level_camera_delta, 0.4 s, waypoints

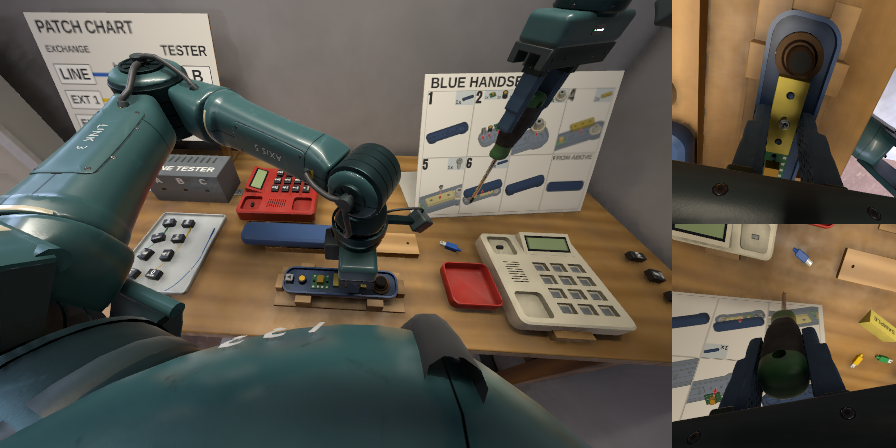R 273 145 340, 0 100 1, -93 0 -37, 32. L 30 352 192, 0 100 1, -6 1 -100, 24. Base. Head 21 48. Camera 396, 0 74 67, 100 0 0

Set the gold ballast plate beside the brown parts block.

R500500500500500500469 L500492500500500500497 B500500500
